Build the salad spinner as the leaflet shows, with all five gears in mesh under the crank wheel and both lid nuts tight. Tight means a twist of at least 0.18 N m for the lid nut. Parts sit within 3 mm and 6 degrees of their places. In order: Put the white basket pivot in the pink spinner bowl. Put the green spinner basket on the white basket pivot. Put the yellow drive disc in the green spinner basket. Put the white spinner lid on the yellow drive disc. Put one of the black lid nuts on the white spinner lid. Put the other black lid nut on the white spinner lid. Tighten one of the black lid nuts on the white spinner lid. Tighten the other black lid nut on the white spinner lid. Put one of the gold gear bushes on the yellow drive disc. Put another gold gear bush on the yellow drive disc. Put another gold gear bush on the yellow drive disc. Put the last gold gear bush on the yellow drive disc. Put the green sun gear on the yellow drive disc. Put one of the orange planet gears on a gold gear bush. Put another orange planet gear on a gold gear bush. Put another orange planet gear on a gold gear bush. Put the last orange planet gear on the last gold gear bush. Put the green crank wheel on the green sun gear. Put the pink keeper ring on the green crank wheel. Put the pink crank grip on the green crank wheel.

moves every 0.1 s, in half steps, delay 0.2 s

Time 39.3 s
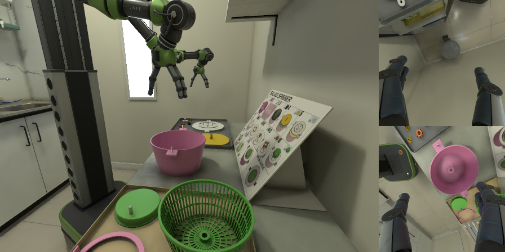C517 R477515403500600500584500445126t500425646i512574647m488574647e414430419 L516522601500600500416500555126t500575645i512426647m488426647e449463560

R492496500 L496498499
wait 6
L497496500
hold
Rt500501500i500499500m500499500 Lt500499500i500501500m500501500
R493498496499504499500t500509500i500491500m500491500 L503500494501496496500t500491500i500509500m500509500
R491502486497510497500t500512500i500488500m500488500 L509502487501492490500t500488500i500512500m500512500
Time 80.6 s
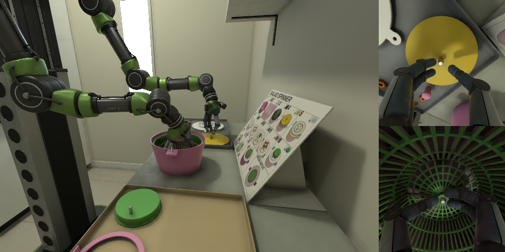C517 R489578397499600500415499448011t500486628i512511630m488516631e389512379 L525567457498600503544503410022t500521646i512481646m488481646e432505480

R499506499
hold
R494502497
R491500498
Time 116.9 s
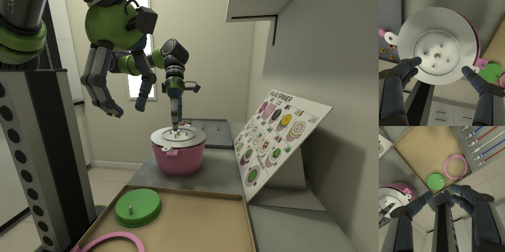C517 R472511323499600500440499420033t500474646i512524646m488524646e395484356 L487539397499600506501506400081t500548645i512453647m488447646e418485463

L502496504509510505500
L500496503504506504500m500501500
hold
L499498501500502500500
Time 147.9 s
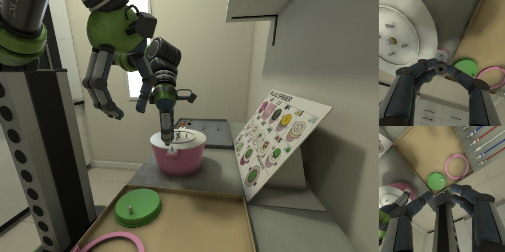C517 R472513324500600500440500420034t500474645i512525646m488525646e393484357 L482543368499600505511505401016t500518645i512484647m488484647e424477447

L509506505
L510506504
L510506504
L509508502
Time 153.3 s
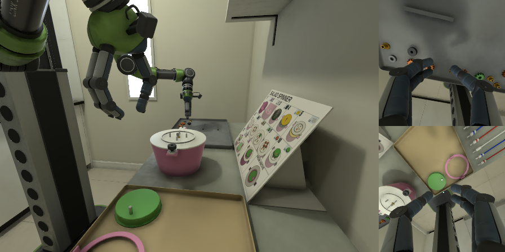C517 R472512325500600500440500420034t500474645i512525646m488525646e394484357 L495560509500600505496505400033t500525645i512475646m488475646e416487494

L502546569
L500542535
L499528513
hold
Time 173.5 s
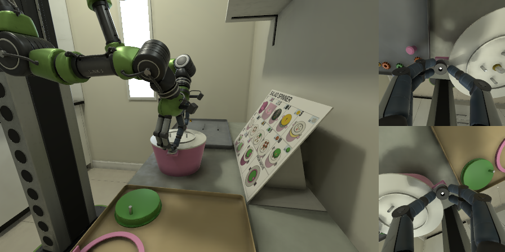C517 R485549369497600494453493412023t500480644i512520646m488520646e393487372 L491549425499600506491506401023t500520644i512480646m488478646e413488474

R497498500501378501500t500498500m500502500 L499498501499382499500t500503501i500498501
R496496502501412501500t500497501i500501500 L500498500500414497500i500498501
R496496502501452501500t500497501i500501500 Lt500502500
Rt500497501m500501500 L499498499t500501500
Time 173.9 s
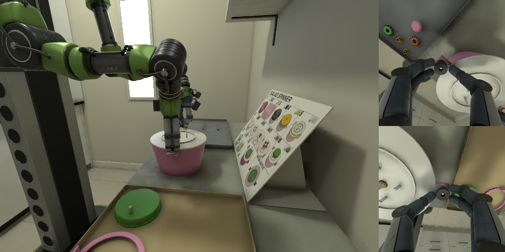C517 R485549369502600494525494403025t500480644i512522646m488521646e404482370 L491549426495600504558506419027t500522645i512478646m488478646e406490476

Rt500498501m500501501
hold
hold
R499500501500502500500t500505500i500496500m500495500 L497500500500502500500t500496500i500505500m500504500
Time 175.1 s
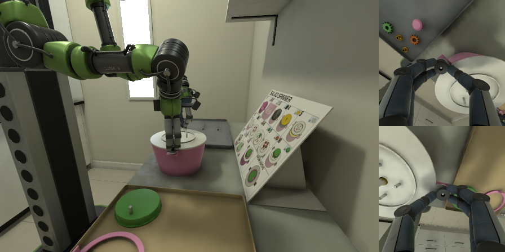C517 R485549369500600494513494401018t500483644i512517646m488518646e404482370 L491549426497600505549506413018t500518645i512482646m488483646e406490476

R501496499501628499500t500518492i500487495m500485494 L496496499497624500500t500483493i500515495m500512496
R500496497501628499500t500520492i500486495m500484494 L496496499497624500500t500481491i500517494m500514495
R500496497500628497500t500520491i500485494m500483494 L494496500497624500500t500481491
R500496497498628496500 L494496500497624500500t500480491i500518493m500515494
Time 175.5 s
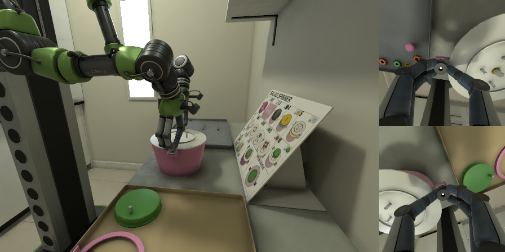C517 R486549369496600495445493417016t500484644i512516645m488517646e394486371 L491549425501600506481506402015t500517644i512483646m488484645e413488474

R500496497498620496500 L493496502499616501500
R501496499500586494500t500519492i500486495m500484494 L494496500499584501500
hold
R500496500500518497500t500517492m500485494
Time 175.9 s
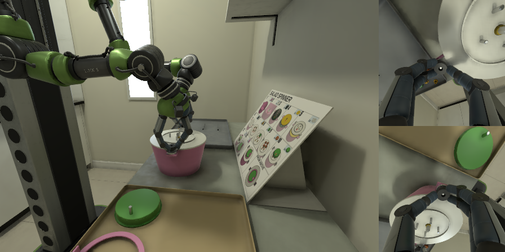C517 R486549368494600498404493473015t500484644i512516645m488517646e387489374 L490549426504600503423505436015t500516644i512483646m488485645e421485471

hold
Rt500516493i500487495
Rm500486494 Lt500481492m500514494
R497496503500498500500t500508497i500493498m500493498 L499496499500498500500t500490496i500509497m500507497
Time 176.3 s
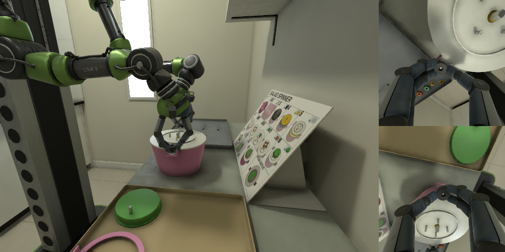C517 R486549368495600499401495485016t500484644i512517646m488517646e385489375 L490549426504600502416505446015t500516644i512483646m488485645e424484469

R497496503500494500500t500500499i500499500m500499500 L499496499500494500500t500499500i500501500m500501500
R496496504500472500500t500498500i500501500m500501500 L500496497500472500500t500501500i500499500m500499500
R494498503500434500500t500498500i500502500m500503500 L501498499500436500500t500503500i500497500m500498500
R494500503500400500500t500497500i500503500m500503500 L501498499500404500500t500503500i500497500m500498500
R496500504500380500500m500503500 L500500500500384500500
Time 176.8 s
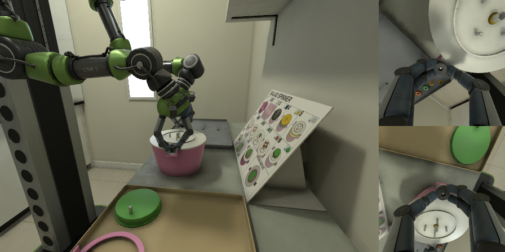C517 R486549368495600498402495481019t500482644i512518646m488518647e385489375 L490549425504600503419505442018t500518644i512482646m488482646e423484469

R496498504500374500500 L500498500500376500500
R497496503503372500500t500499500m500502500 L500498500500374500500t500501500i500498500m500498500
R499496501503370500500t500498501i500502500m500502500 L500498500500376500500t500502501i500498500m500497500
R497498500501370501500t500497501 L500498500499376499500t500502501
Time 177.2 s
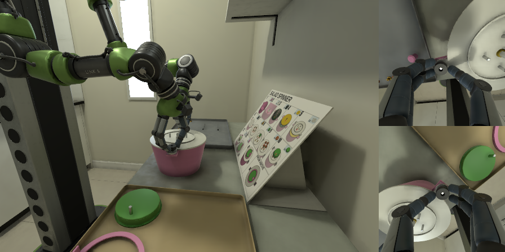C517 R485549369496600495431493428024t500480644i512521646m488521646e390488373 L491549425501600505465506406023t500520644i512479646m488481646e417487473

R497498500501370501500 L499498501499376499500t500503501
R496498502501372501500m500501500 L499498501499376499500i500499500m500499500
R496496502501394501500 L500498500499396499500
R496498502501434501500 L499498499497434497500
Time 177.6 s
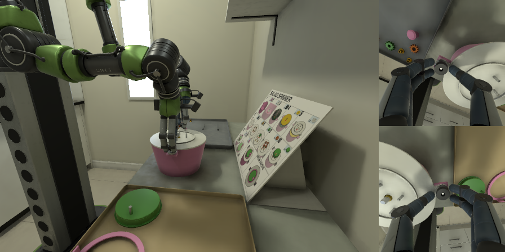C517 R485549368500600493498493400028t500477645i512522646m488522646e400484370 L491549425497600506535506407027t500522645i512478646m488478646e408489476

hold
L497500500
hold
hold
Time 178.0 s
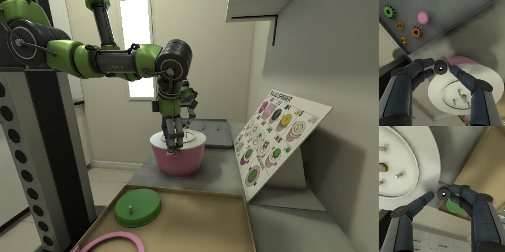C517 R485549369503600495543494410029t500477645i512523646m488523646e406481370 L491549425496600503573505432029t500524645i512477647m488478646e404490477

hold
hold
Lm500499500
R499500499 L497500503
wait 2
L497500500
hold
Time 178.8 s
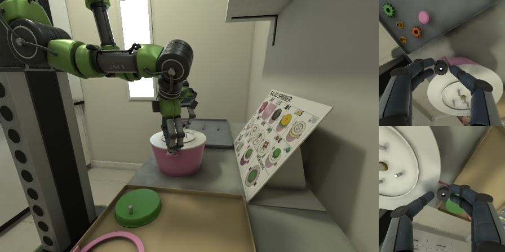C517 R485549369503600495544494410029t500477645i512523646m488523646e406481370 L491549426496600503574505433029t500524645i512477647m488477646e404490477

hold
Rt500504500i500496500m500495500 L497498500501502501500t500496500i500505500m500504500
R499498501500504500500 L499498501501504501500
R499498501500508500500i500496500 L499498501500510500500t500495500i500505500
R499498501500518500500t500504500i500496500m500496500 L499498501500520500500t500496500i500504500m500504500
R499498501500550500500t500504499i500497499m500496499 L497498500500550500500t500500501i500501500m500501500
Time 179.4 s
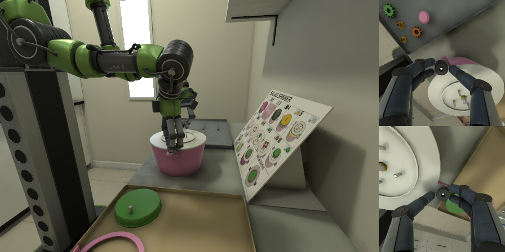C517 R485549368502600495543494410024t500479645i512520646m488520647e406481370 L491549425495600503573506432025t500521645i512480647m488479646e404490477

R499500501500582500500t500512496i500491497m500490497 L496500499500582500500t500495498i500504499m500503499
R500498500500608500500t500519491i500485494m500484493 L496500499499606499500t500487494i500509496m500508497
R500498500501620499500t500519491 L499498499499618499500t500481491i500514494m500513495
R500498500500626497500i500485495m500484494 L496498499499622499500t500483493i500512495m500511496
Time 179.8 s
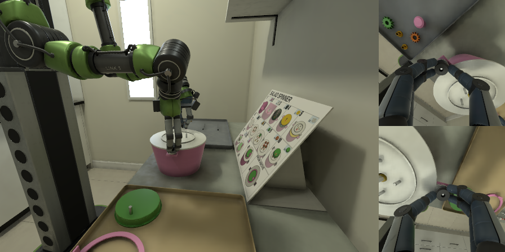C517 R485549368501600494521494402018t500482645i512517646m488518646e404482370 L491550426496600505555506417020t500520646i512483646m488482646e406490476

R500498500500628497500t500518492i500486495 L497496500499624499500t500482492i500513495m500513495
R499496499500628497500 L496496502497624500500t500481492i500514495m500514495
R499496499500628497500m500485495 L496496502497624500500
R499498499500628497500t500517493i500487495 L496496502499622501500i500513495
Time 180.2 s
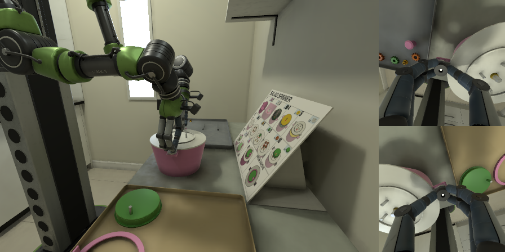C517 R486549368497600495453494412015t500484644i512516646m488516646e394486371 L491550425501600506490506401015t500517644i512485645m488484645e413488474

R501498499498622496500 L494496503499616501500
R501498499498588496500 L496496502500584503500
R500496500t500516494i500488496m500486495 Lt500482492i500512495m500512495
R500496500500518497500t500515494
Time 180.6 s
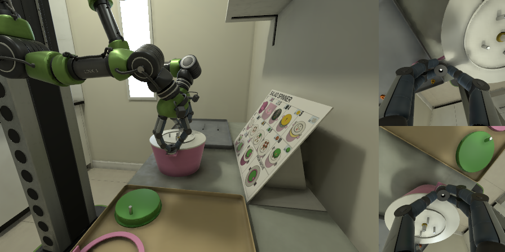C517 R486549368493600498406493465016t500484644i512516646m488516646e387489374 L491550425504600503428505430015t500517644i512486645m488484645e422485470

Rm500487495 Lt500483493
Rt500514494i500488496 L499496501500502500500
Ri500489496m500488495
Rt500513495
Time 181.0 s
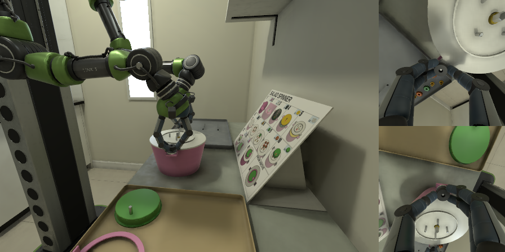C517 R486549368495600499401495485016t500484644i512516646m488516646e385489375 L490550425504600502416504446015t500517644i512486645m488484645e424484469

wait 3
L499494501
R497496500
hold
hold
R497496503500496500500t500510496i500492497m500491497 L496496502500496500500t500487495i500509497m500510497
R496496504500486500500t500503499i500497499m500497499 L496496502500486500500t500496499i500503499m500503499
R496496504500452500500t500499500i500501500m500501500 L497496503500454500500t500501500i500499500m500499500
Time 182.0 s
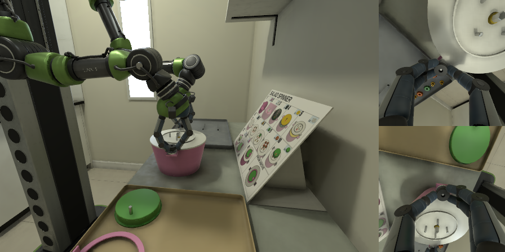C517 R486549368495600499401495485016t500483644i512516646m488517646e385489375 L491550425504600502416504446015t500517644i512486645m488484645e424484469

R496496504500416500500t500498500i500502500m500502500 L499496501500418500500t500502500i500498500m500498500
R496496504500388500500t500497500i500503500m500504500 L500496500500392500500t500503500i500497500m500497500
R496498504500376500500t500498500i500504500m500504500 L500496500500380500500
R497498503501372499500t500498500i500503500 L500498500500376500500
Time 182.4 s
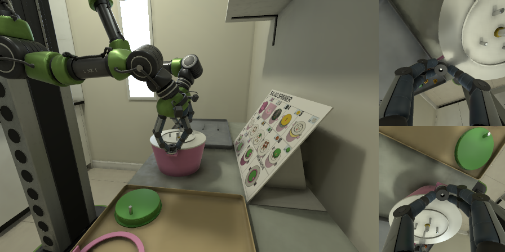C517 R486549368495600497410494457021t500480645i512518646m488518646e386489374 L491549426503600504435505424020t500520645i512483646m488481646e422485470

R497498503503372500500 L500498500500374500500
R499498501503372500500 L500500500499374499500t500501500i500497500m500499500
R499498501501372501500t500499500i500501500m500501500 L499498501499376499500t500502500i500496500m500498500
R497498500501370501500t500499500i500502500m500502500 L499498501499376499500t500503501m500498501
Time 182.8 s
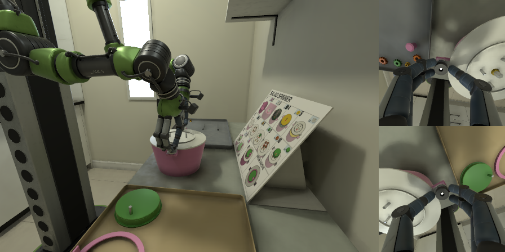C517 R485549369498600494462494408026t500478645i512521646m488521646e393487372 L491549426499600506501506400023t500521645i512482646m488480646e413488474

R496496502501378501500t500498500 L500498500499382499500i500497501m500498501
R496496502501412501500 L500498500500414497500
R497496503501452501500
hold
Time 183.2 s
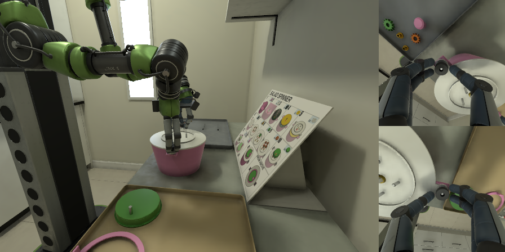C517 R485549369502600494532494405029t500477645i512523646m488523646e403483370 L491549426495600504564506424029t500524646i512478646m488477646e406490476

hold
hold
hold
R497500500500502500500t500503500i500496500m500495500 L497498500500502500500t500494500i500506500m500505500
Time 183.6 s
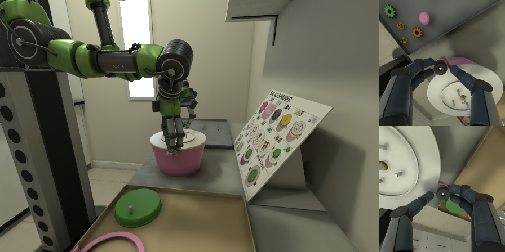C517 R485549369502600495544495411030t500476645i512523646m488523646e406481370 L491549426496600504574505433030t500524646i512477647m488477647e404490477

R499500499500504500500 L497500500500504500500
R497498500500510500500t500503500 L497498500500510500500m500505500
R497498500500520500500t500503500i500496500m500496500 L497498500500518500500t500497499i500502499m500502499
R499498501500550500500t500503500i500496500 L497498500500550500500t500492497i500506498m500506498
R501498501499582499500t500503501i500501500 L499500499500582500500t500487494i500510496m500510496
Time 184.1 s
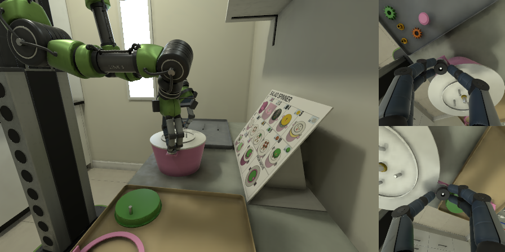C517 R485549369502600495541495409024t500479645i512520646m488519646e406481370 L491549426496600504571506430020t500519646i512482647m488481647e404490477

R501498501499608499500t500501500i500499500 L497498497499606499500t500485494i500512496m500511496
R500498500501620499500t500509496i500493497m500492497 L497498497497618500500
R500498500501626499500t500517492i500486495m500485494 L496498499497622500500t500485494i500512496m500511496
R501498499501628499500t500519491i500485494m500485494 L496498499497624500500m500512496
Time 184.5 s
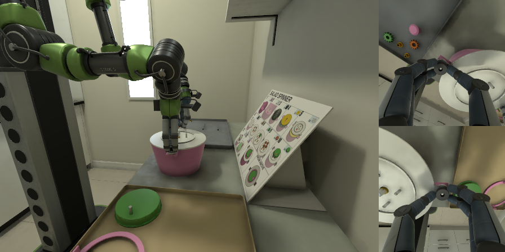C517 R485549369499600493496493400021t500480645i512518646m488517647e401484370 L491549425498600506534506406016t500517644i512483646m488483646e407490476

R501498499500628497500t500519492i500486495m500485495 L496498499497624500500
R501496499500628497500t500519492i500486495m500485494 L496496499497624500500m500511496
R500496497498626496500t500516493i500488495m500487495 L496496499499624501500
R500496497498620496500t500517493i500487496m500486495 L494496500500616500500
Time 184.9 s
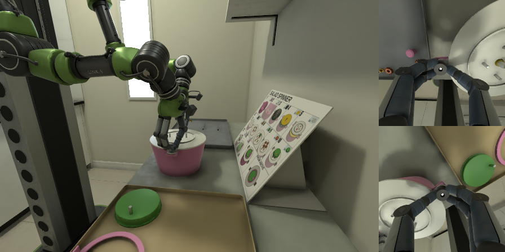C517 R485549368495600496431493428016t500483644i512516645m488515646e392487372 L490549425502600505464505407016t500516644i512484646m488483646e415488474

R501496499500586494500i500486495m500486494 L494496500499584501500
Rt500515494i500488496m500488495
R500496500500518497500t500511496i500491497m500491497
hold
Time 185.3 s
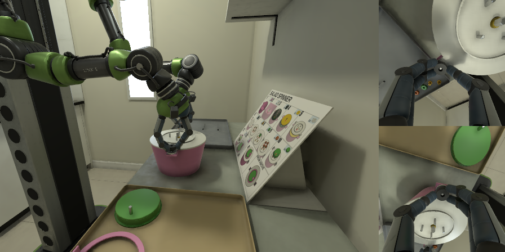C517 R486549368494600499402494481016t500483644i512516646m488515646e386489374 L490549425504600502418505443016t500516644i512484646m488483646e423485470

Ri500492497
Rt500511496
R497498503500498500500t500506498i500496498m500495498 Lt500493497i500506498m500505498
R499498504500494500500t500500499i500499500m500499500 L497498500501494499500t500499500i500501500m500501500
R499498504500472500500t500498500i500501500m500502500 L500498500501472499500t500502500i500498500m500499500
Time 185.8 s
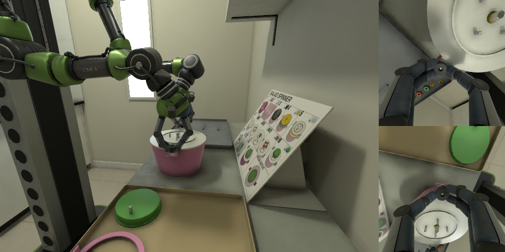C517 R486549368495600499401495486016t500482644i512516646m488515646e385489375 L490549425504600502416504446016t500516644i512484646m488483646e424484469

R497498503500434500500t500497500i500502500m500503500 L500498500500436500500t500503500i500497500m500497500
R496498504500400500500t500497500i500503500m500504500 L500498500500404500500t500503500i500496500m500497500
R497498503500380500500m500503500 L500498500500384500500m500497500
R499498504501374501500 L500498500499376501500t500502500m500499500
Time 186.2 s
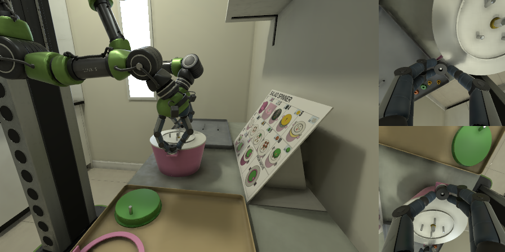C517 R486549368495600498404494471021t500480644i512518646m488517646e386489374 L490549425504600503425505435020t500519645i512482646m488481646e422485470

R499498501503372500500t500499501i500503500m500503500 L500498500499374501500t500502500i500498500m500499500
R499498501503370500500t500499501m500503500 L500498500500374500500t500503500m500499500
R497496500503370500500t500499501m500503500 L500498500499376499500m500498500
R496496502501370501500 L499498501499376499500i500499500
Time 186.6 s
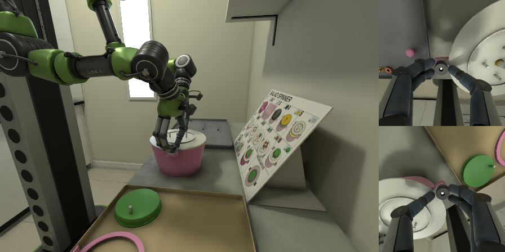C517 R485549369497600494445493417026t500478644i512521646m488520646e392487372 L491549425500600506483506402025t500522645i512479646m488479646e414488474

R496496502501372501500t500499500 L499498501499376499500
R496498502501394501500i500501500 L500498500499398499500
R496498502501434501500 L501498499500436497500
L500498500500470497500
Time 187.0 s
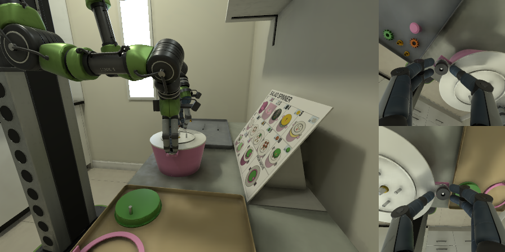C517 R485549368501600494516494402029t500477645i512523646m488523646e402483370 L491549426496600505552506415029t500524645i512477646m488477646e406490476

hold
hold
hold
hold
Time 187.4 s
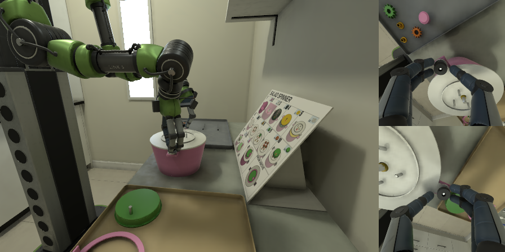C517 R485549369503600495544495410030t500476645i512523646m488523646e406481370 L491549425496600503573505432029t500524645i512477646m488477646e404490477

hold
L497500500
R500500500500498500500 L497502500
hold
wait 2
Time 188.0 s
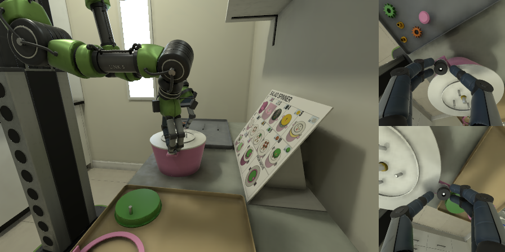C517 R485549369502600495544495410030t500476645i512523646m488523646e407481370 L491549425496600503574505433029t500524645i512477646m488477646e404490477

R497498500500502500500t500503500i500496500m500497500 L497498500500502500500t500497500i500504500m500503500
R497498500500506500500t500504500m500496500 L497498500500504500500i500505500m500504500
R497498500500510500500i500496500m500496500 L497498500500508500500
R499500501500520500500t500504500i500496500m500496500 L499498501500518500500t500497500i500504500m500504500
R499500501499550499500t500499500i500500501m500500501 L497500500500550500500t500497500i500503500m500504500
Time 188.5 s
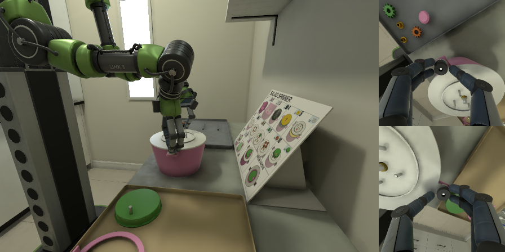C517 R485549369502600495544495410026t500478645i512521646m488521646e407481370 L491550425496600503573505432025t500522645i512480646m488479646e404490477

R500500503499582499500t500505499i500496499m500496499 L497500500500582500500t500497500
R501498501499608499500t500513495i500490496m500490496 L496498499499608499500t500497499i500503499
R501498501501620499500t500521490i500483493m500483493 L497498500497618500500t500488495i500510496m500508497
R501498501501626499500t500519490m500484493 L497498497497622500500t500480491i500516493m500514494
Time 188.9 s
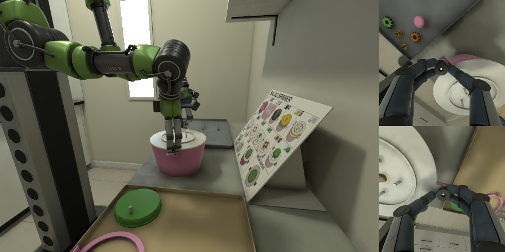C517 R485549368501600494521494402022t500480645i512519647m488519647e404482370 L491550425496600505555506417019t500520645i512483647m488483646e406490476

R501496501503628497500t500519491i500484494m500484494 L497498500497622500500i500515494
R501496499500628497500t500519492i500483494m500483494 L496496499497624500500t500481492i500515495m500514495
R501496499500628497500 L496496502497624500500t500481492i500515494
R501496499500628497500 L496496502499624501500
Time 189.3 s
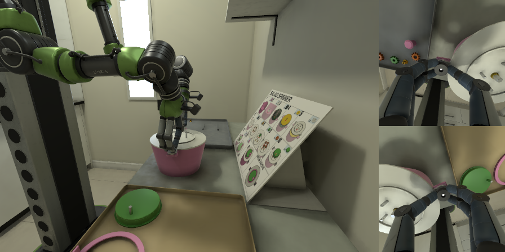C517 R486550368496600495453493412015t500484643i512517645m488517645e394486371 L490550425500600506490506401015t500517644i512485645m488485645e413488474

R501496499498620496500 L496496502500616500500
R501496499500586494500 L496496502499584501500
R501496501500548494500t500518492i500486494m500485494
Rm500486494 L497496500t500483493i500514495m500513495
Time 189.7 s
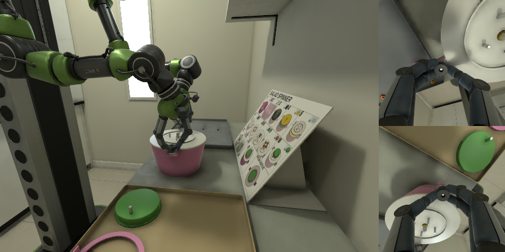C517 R486550368493600498406493465015t500484644i512516646m488516646e387488374 L490550425504600504428505431015t500517644i512485646m488485646e422485470

R499496501499506499500t500517493i500486495m500486495
hold
hold
Lt500484494i500513495m500512495
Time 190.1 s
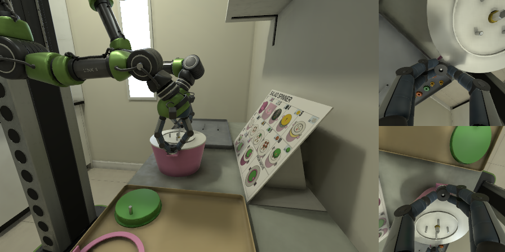C517 R486550368495600499401495486016t500484644i512516646m488516646e385489375 L490550425504600502416504446015t500517644i512485646m488485646e424484469

hold
Rt500516494i500487495m500487495
R497494503t500515494 L499494499
hold
Ri500488495m500488495
Rt500514494 Lt500486494i500512495
hold
Lm500512496
hold
R497496503500498500500t500507497i500494498m500494498 Lt500493498i500506498m500506498
